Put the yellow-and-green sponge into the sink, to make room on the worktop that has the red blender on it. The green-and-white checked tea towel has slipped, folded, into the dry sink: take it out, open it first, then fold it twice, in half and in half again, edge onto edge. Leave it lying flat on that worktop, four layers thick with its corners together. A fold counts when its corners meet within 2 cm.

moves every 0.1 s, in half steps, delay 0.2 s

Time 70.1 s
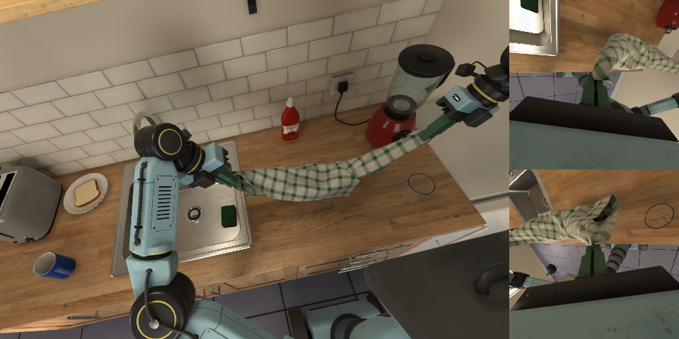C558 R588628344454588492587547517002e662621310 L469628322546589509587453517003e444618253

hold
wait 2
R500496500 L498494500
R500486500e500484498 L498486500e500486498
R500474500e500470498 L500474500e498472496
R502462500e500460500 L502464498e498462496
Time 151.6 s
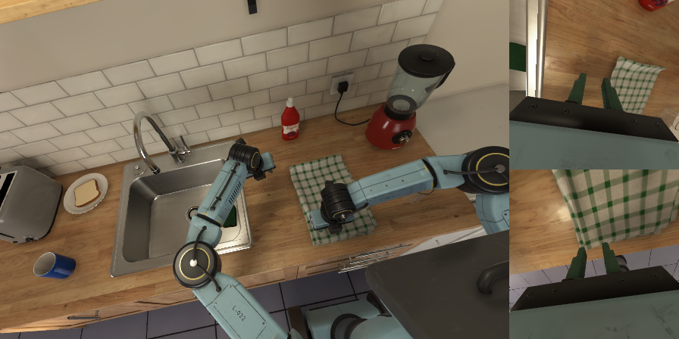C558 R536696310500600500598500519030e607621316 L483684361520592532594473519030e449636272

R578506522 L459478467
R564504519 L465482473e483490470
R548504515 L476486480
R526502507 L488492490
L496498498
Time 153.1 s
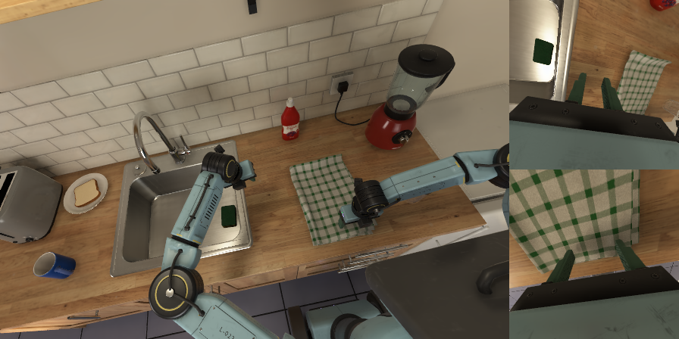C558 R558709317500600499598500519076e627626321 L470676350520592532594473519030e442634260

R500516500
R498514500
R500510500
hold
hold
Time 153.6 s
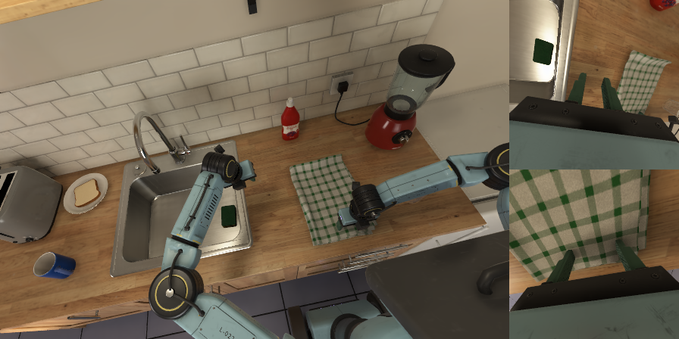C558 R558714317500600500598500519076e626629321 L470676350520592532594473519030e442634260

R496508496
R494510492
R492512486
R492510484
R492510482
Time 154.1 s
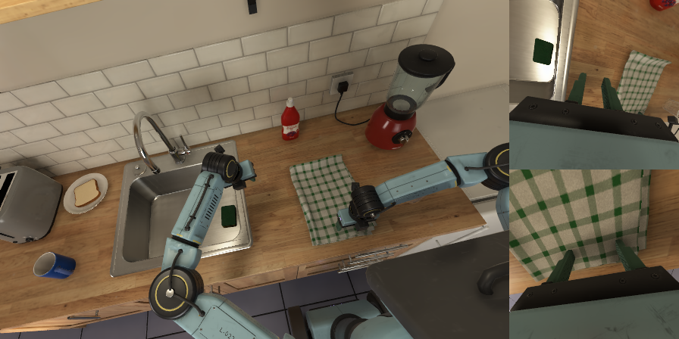C558 R557714317501600500598499519076e625629321 L470676350520592532594473519030e442634260

R492512482
R492510482
R492510482
R494512486
hold
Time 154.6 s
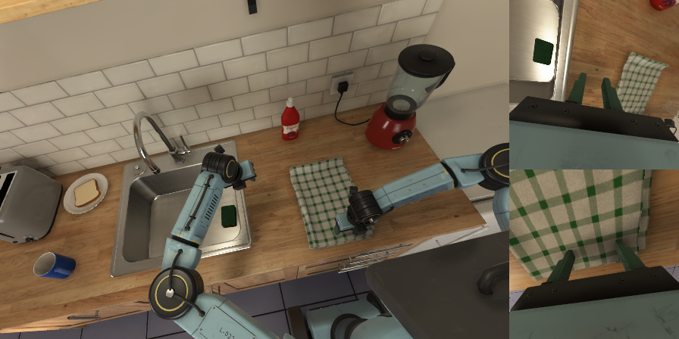C558 R555714313501600500598499519076e623629321 L470676350520592532594473519030e442634260

hold
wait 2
R500498496
R500486496
R502476502
R506468506
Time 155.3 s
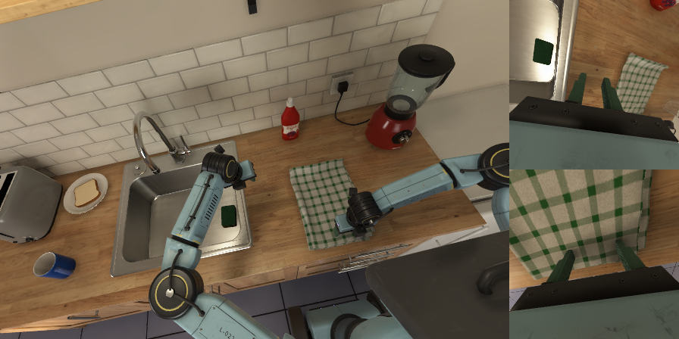C558 R554714312501600500598499519076e622629321 L470676350520592532594473519030e442634260

R512458512e522472494
R518450518
R518452520
R516462516
R508478510
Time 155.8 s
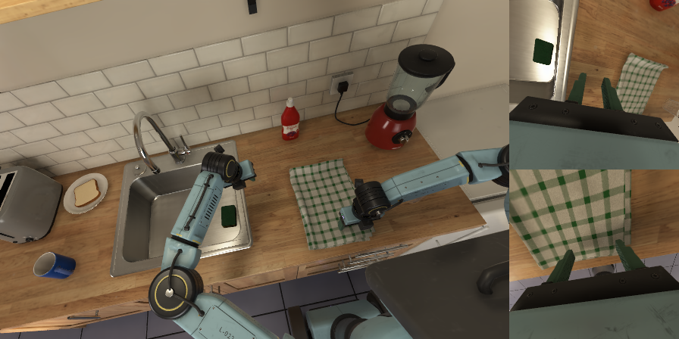C558 R557704314500600500598500519076e627623320 L470676350520592532594473519030e442634260

hold
R500500500
hold
R502500502500500500468 L502502500500502500514
R504498508502502502500 L506504504500506502500
R506496516 L512506508500514504500
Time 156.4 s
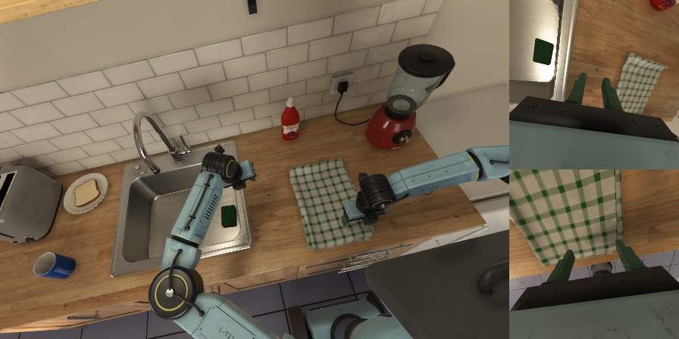C558 R559699317500600499598500519076e630621319 L470676350520592532594473518030e442634260

R510496522500502504500 L518508512500520508500
R513496526500502506500 L522512512500524510500
R517494532502502506500 L524512514502528510500
R519492538504502506500 L524512516502528512500
R519490542504502506500 L524512516500528512500
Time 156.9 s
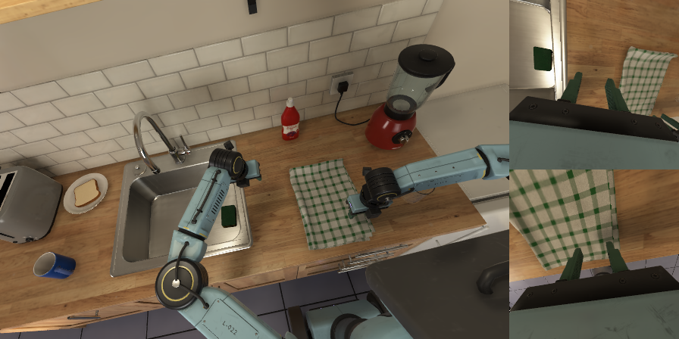C558 R561698322496600500598503517044e635622319 L474679352519594529598479502044e444634264

R521490544502504508500 L524512516500528512500
R521490546502504508500 L524512516500528510500
R521490546502504508500e530502493 L524512514500528510500
R521490546502504508500 L524512514500528512500
R521490546504504508500 L524512516502528512500e522496524
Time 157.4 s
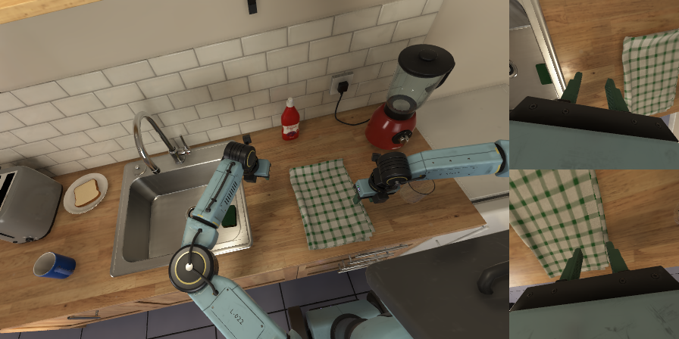C558 R567695334490599503598510515044e643623318 L481682356516595525597490476044e449635271

R521492548504504508500 L524512516502528510500e522494524
R521494546504504508500 L522512516500528510500
R521496546502504508500 L524514516500528512500
R521496546502504508500 L524512516500528512500
R519498546504502508500 L524512516500528510500
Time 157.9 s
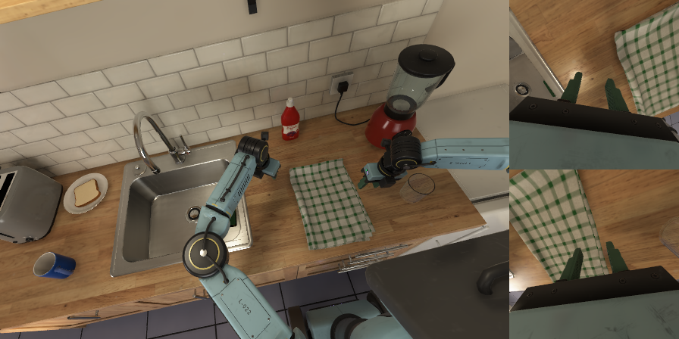C558 R573693346482598507598517512044e651625317 L488685361512597522587500451044e455635278

R517500544504502508500 L524512516502528510500
R517502544502504508500 L524512516502528512500
R517502544502504508500 L524512516500528512500
R517504544504504510500 L524512516500528512500
R515506542504504510500 L522512516500528510500
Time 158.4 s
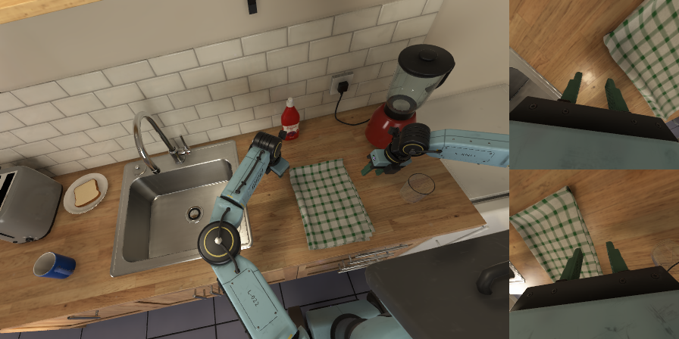C558 R577693358475596510597524509044e655629316 L494689365507598520571510430044e462636284

R515504544504504508500 L524512516500528510500
R515506544502504508500 L524512518502528510500
R517506542502504508500 L524512518502528512500
R517506540504504508500e502508500 L524512516500528512500e532498519
R513504536504502506500 L524510516500528510500e532498517
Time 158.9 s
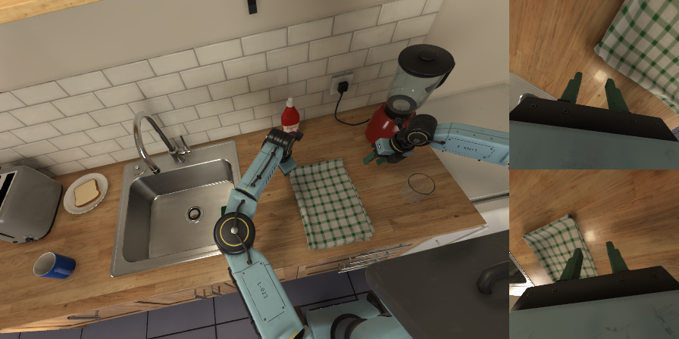C558 R581694369468594513595531507044e658634317 L500692369502598520551516415044e470638289

R511502532502502506500 L520510516500526510500
R507502526502502506500 L516510512500522508500
R506502520502502504500 L514508510500516506500
R504502510 L508502506502508504500
L502500502
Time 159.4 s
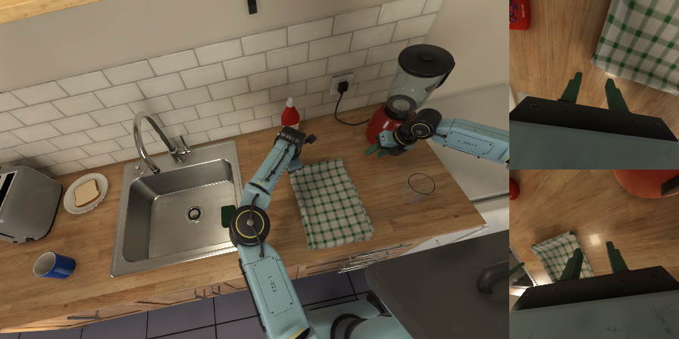C558 R585695379462591516593537505044e658636317 L507695373497598520525520405044e478638294

hold
L500500500500500500500
R500500496500502500540
R494498480498502498540
R485494462496502496540
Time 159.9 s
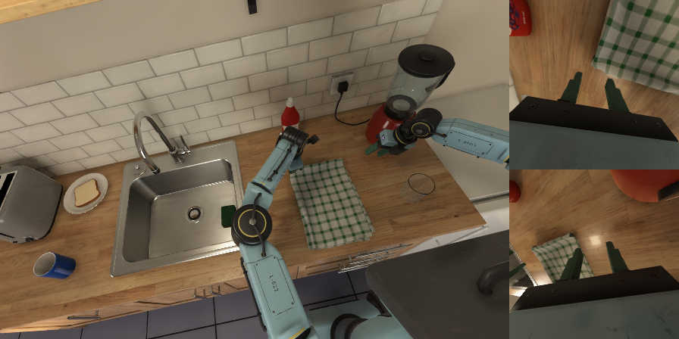C558 R585695380462591517593538505044e658637317 L507695374496598521522521405044e479639294

R475492440496504492531
R468492423496506490500
R466492413494508490500
R466492409492508490500
R464492407492506488500e478462498
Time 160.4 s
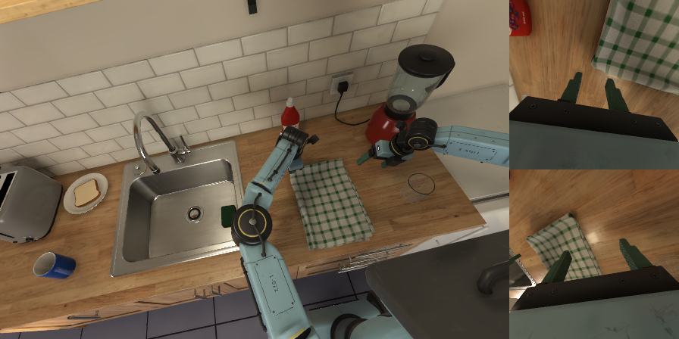C558 R579694365469594515595532500088e659632316 L507695374496598521522521405044e479639294

R464496409492506488500e470462501
R464504411492508488500
R466512413492508488500
R468520417492506490500
R468526417492506490500
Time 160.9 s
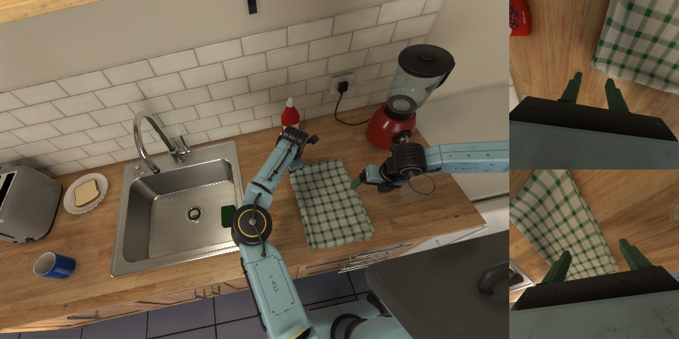C558 R570693340480597510597521491088e653624316 L507695374496598521522521405044e479638294

R470532419492506490500e444488507
R470536421492508488500
R471534425492508490500
R473534427492506490500
R477528438494504492500
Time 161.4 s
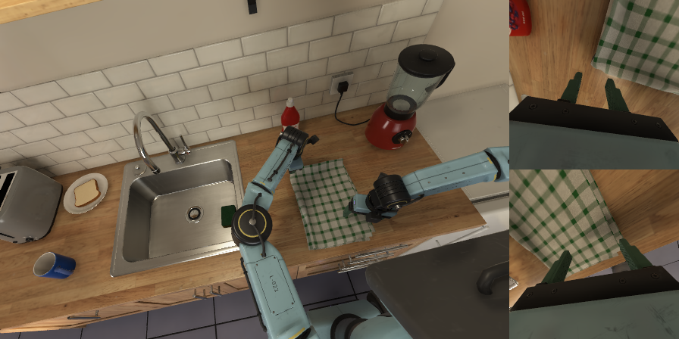C558 R562701318491600504598509483088e639620318 L507695374496598521522521405044e479639294

R483520452496504494500
R491510474
hold
hold
hold
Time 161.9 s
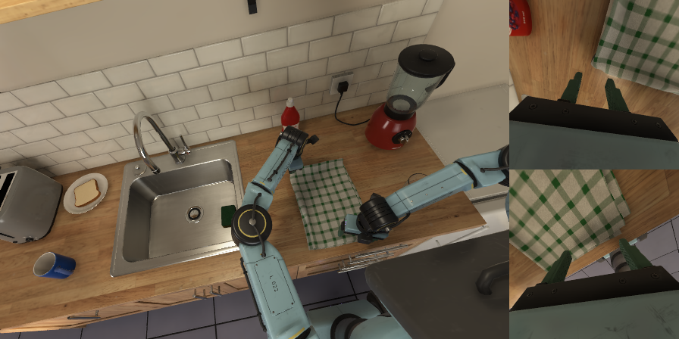C558 R557707305497600501598503479088e626621319 L507695374496598521522521405044e479639294

R498514500
R498526500
R500526502
R502520502
R500518500
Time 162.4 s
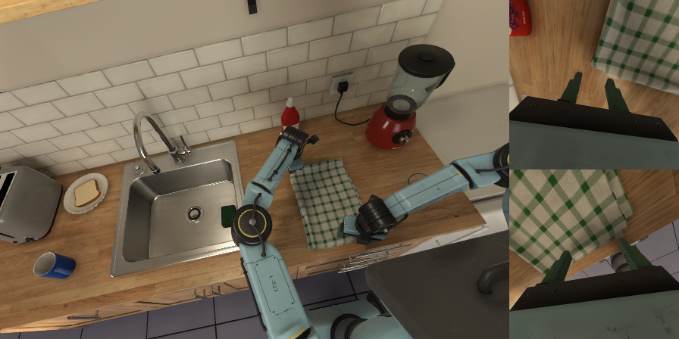C558 R557710305497600501598503479088e625623320 L507695374496598521522521405044e479639294

R500516498
R500514500
R500512500
hold
R500506500498500500497
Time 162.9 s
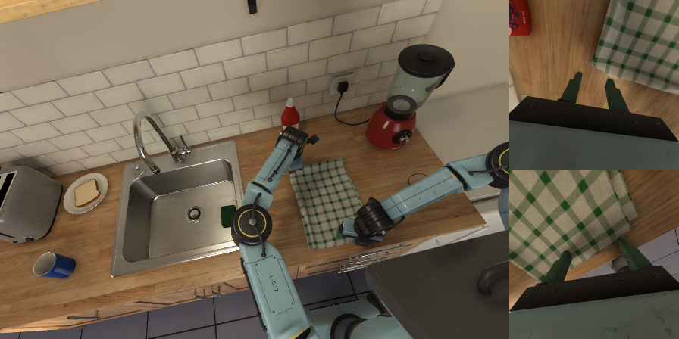C558 R557714305497600501598503479088e624626320 L507695374496598521522521405044e479639294

R500506500498500500490
R500506500500500500505
R500506500500500500509
hold
hold
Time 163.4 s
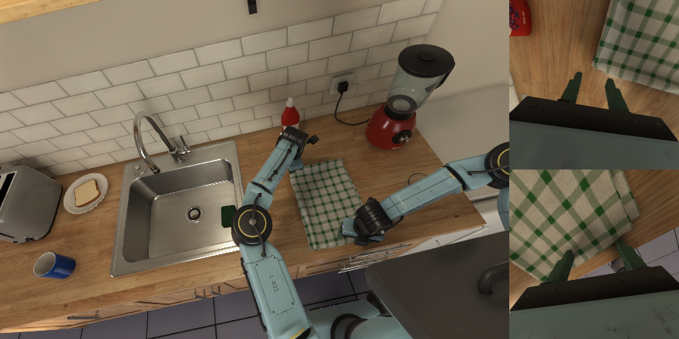C558 R557715305497600500598503479079e624626320 L507695374496598521522521405044e479639294

hold
hold
R502508500
R502510500
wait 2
R498510500500500502510
R496510500
R496512500
R496512502
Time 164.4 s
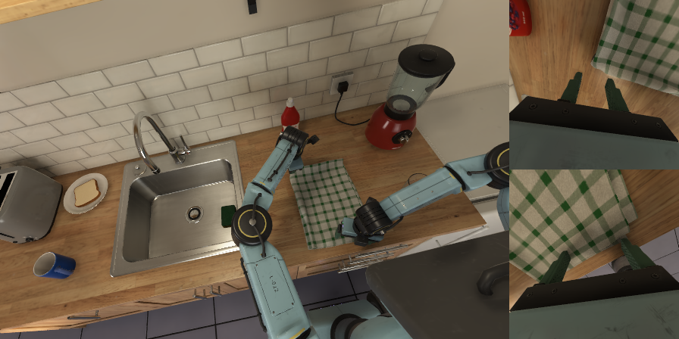C558 R557714305497600501598503479097e624626320 L507695374496598521522521405044e479639294

hold
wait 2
R496510500500500502511
R494512502e494500500
R492512502
R494512502
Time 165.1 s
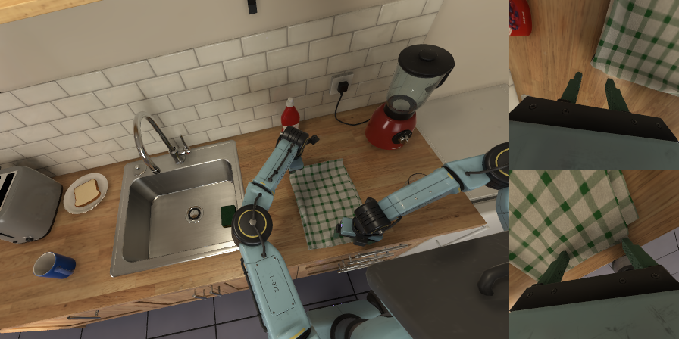C558 R556715306498600501598502479099e623626320 L507695374496598521522521405044e479639294

R492512502
hold
hold
R496512500
hold
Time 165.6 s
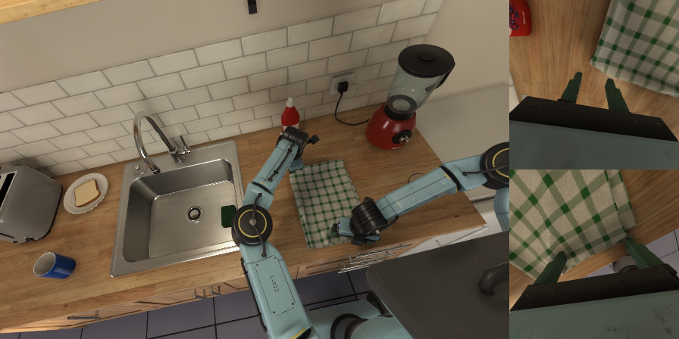C558 R555715306498600501598502479109e621626320 L507695374496598521522521405044e479639294

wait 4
R498502500
R498492500
R500480502
R504470504
R508464506
R508462506
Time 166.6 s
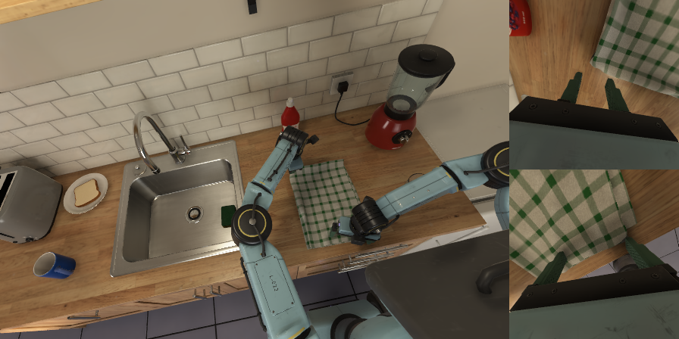C558 R555713306497600501598503479109e622625320 L507695374496598521522521405044e479639294

R506474506
hold
hold
hold
R502502500500492500460
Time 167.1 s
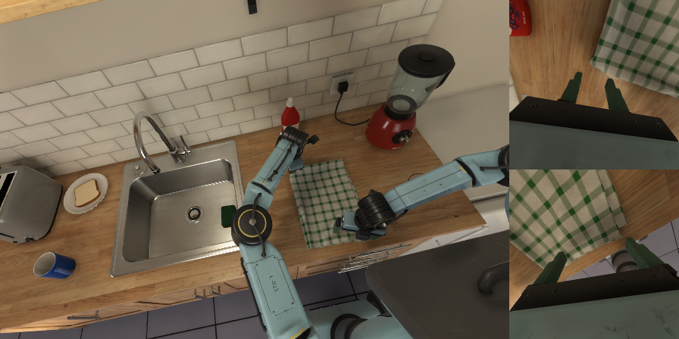C558 R556705307497600501598503479109e626621319 L507695374496598521522521405044e479639294

R506502500500486500460
R510504500500480500460
R512504500500476498460
R512504500500476498460
R512502500500476500500
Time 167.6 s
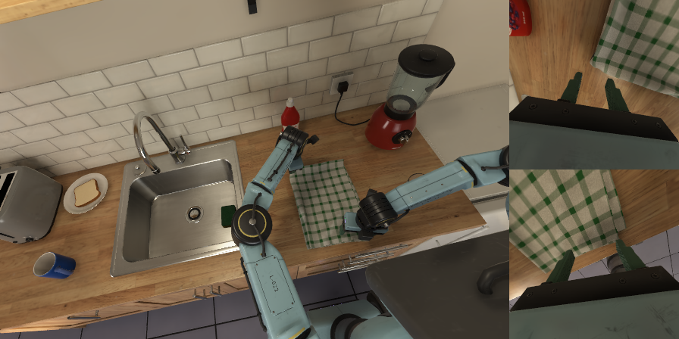C558 R558706307497600500600503491069e627622319 L507695374496598521522521405044e479639294

R512504500500474500500
R512504500500474498500
R512504502500474498500e506496498
R512504502502474500500e508498498
R512502502502474500500
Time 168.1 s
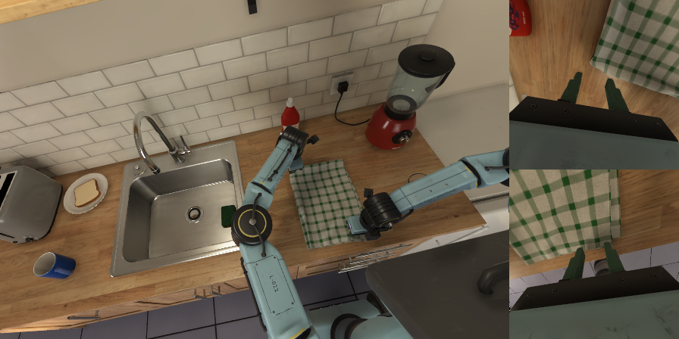C558 R561707307498600499599502515036e630624320 L507695374496598521522521405044e479639294

R512502500500474498500
R512504500500476498500
R512504500500476498500
R512504500500474498500
R512504500500474500500
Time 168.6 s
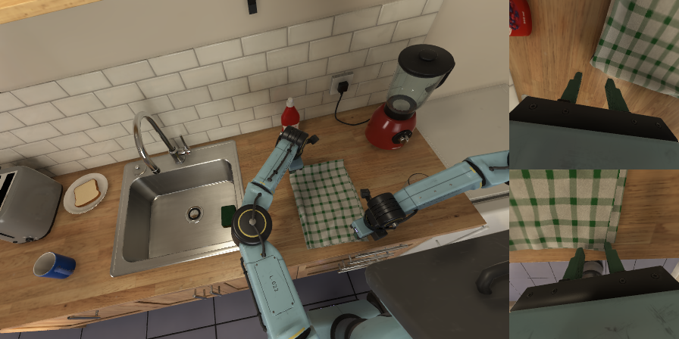C558 R564708308499600500592501538036e633624320 L507695374496598521522521405044e479639294

R512504500500474500500
R512504502500474498500
R512504502500476498500
R510504500500476500500
R510502500500478500500
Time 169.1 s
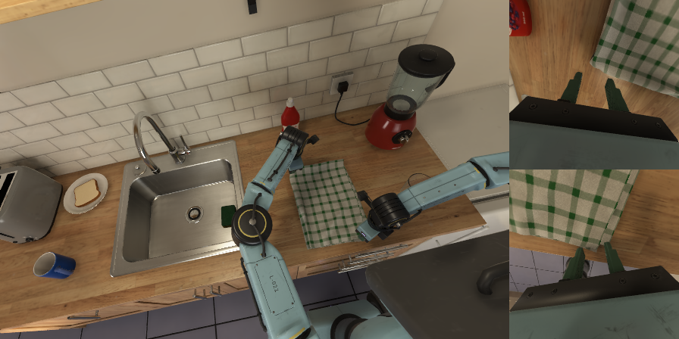C558 R568709308500600499580500560036e636626320 L507695374496598521522521405044e479639294

R508502500500484500500
hold
R500500500500498498500
hold
R500500500502500500500
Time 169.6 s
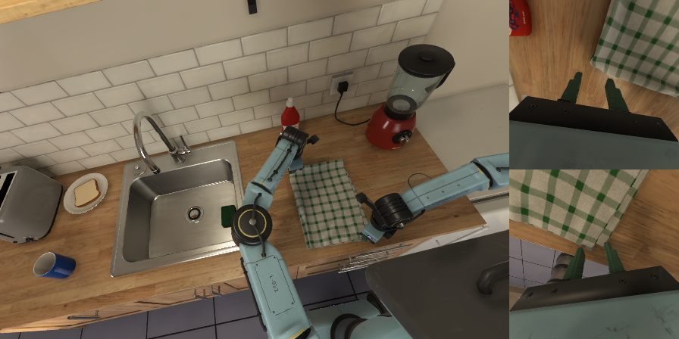C558 R570709308500600499571501570036e638627320 L507695374496598521522521405044e479639294

Re500492498
hold
hold
R500512502
R500522502
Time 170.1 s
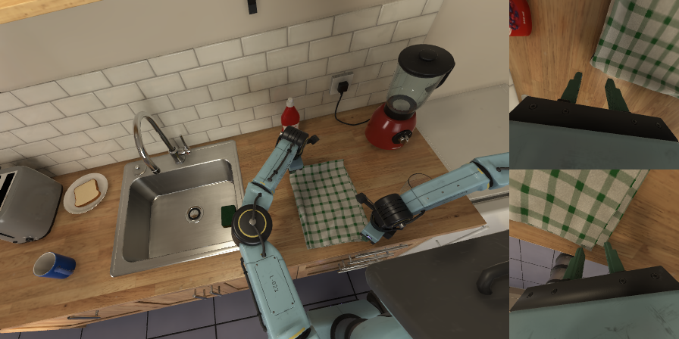C558 R569709308500600500571500571036e638626320 L507695374496598521522521405044e479639294

R500522502
R500518500
R500518500
R500516500
R500510500
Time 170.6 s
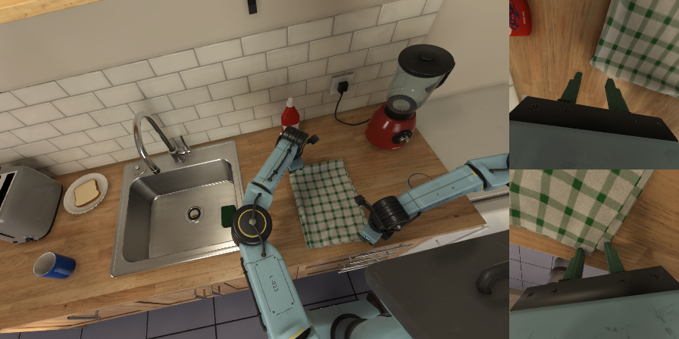C558 R570714308500600500571500571036e637629321 L507695374496598521522521405044e479639294

hold
hold
R502508502498500500492
R504508504
R506508506500500498500
hold
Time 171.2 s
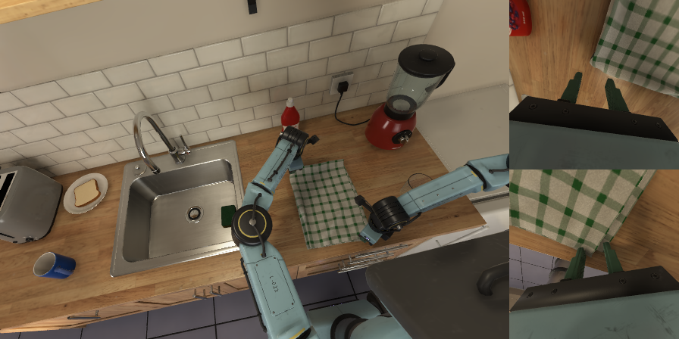C558 R569715308499600500571501571029e637629321 L507695374496598521522521405044e479639294

hold
hold
R508508506500500498490
R510508508
R510508508
hold
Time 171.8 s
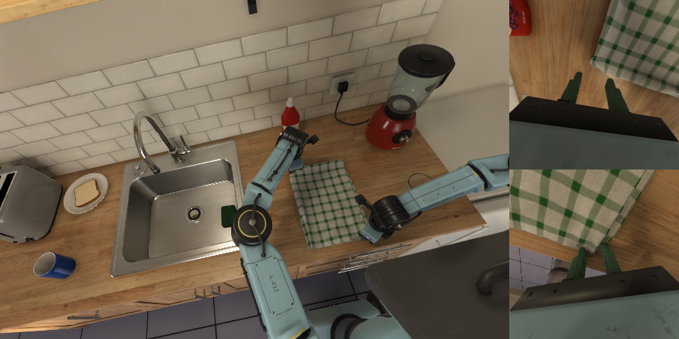C558 R570715309499600500570500571029e638630321 L507695374496598521522521405044e479639294

R506508504
hold
hold
hold
R502506500492502504500
R502504500482500508500
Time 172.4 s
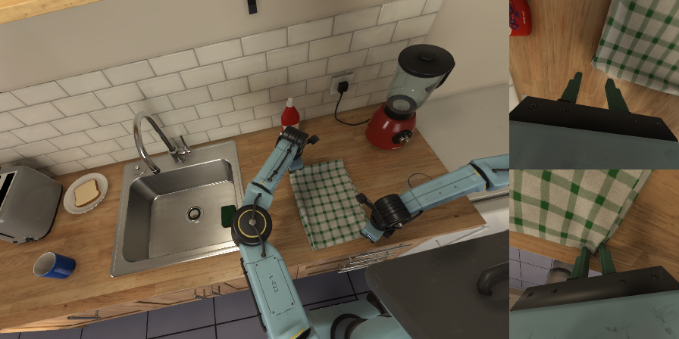C558 R571715310499600500570500571019e639630321 L507695374496598521522521405044e479639294

R502504500480500510500
R502502500480500512500
R502502500480500512500
R502502500480500512500
R502504500486500508500
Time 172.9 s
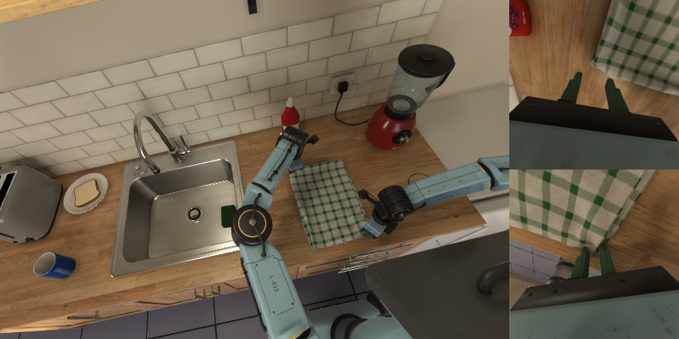C558 R571714310493599489570513570019e646634320 L507695374496598521522521405044e479639294

hold
hold
R502498500500500498506
R502490500
R498484498
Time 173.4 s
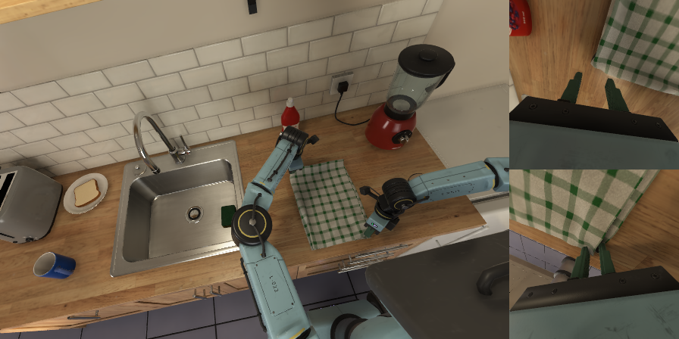C558 R571713310485597479569526568018e650637320 L507695374496598521522521405044e479639294

R498482498
R498486500502504498500e496482498
R498492502504510496500
R496494502506514494500
R496492504508516492500
